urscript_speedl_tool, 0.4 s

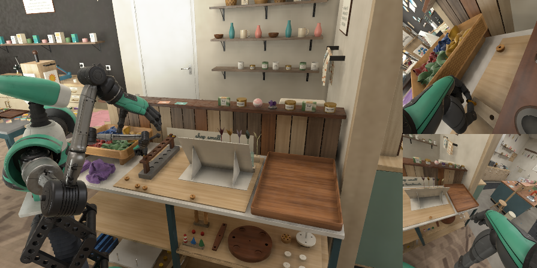R -217 319 819, -9 97 24, 94 1 33, 96, tips 15 -12 123, 21 106 124, 4 106 125, -13 107 122, -28 104 102. L -435 879 1660, 0 100 1, 61 0 -79, 0, tips 18 -35 106, 19 -54 108, 6 -44 69, -10 -40 61, -21 -40 56. Base. Camera 924, -2 40 92, 100 5 0

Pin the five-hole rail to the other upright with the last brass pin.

speedl(in_tool([0.000, 0.000, 0.000, 0.00, 0.00, 0.00]), a=5) # right
rq_move(0) # right
set_thumb([0.000, 0.000, 0.000]) # right
set_index([0.000, 0.000, 0.000]) # right
set_middle([0.000, 0.000, 0.000]) # right
set_ring([0.000, 0.000, 0.000]) # right
set_little([0.000, 0.000, 0.000]) # right
speedl(in_tool([0.000, 0.002, -0.043, -0.01, 0.00, -0.01]), a=5) # left
rq_move(255) # left
set_thumb([0.000, 0.000, 0.000]) # left
set_index([0.000, 0.000, 0.000]) # left
set_middle([0.000, 0.000, -0.008]) # left
set_ring([0.000, -0.002, -0.008]) # left
set_little([-0.002, -0.003, -0.006]) # left
set_base([0.000, 0.000, 0.000])
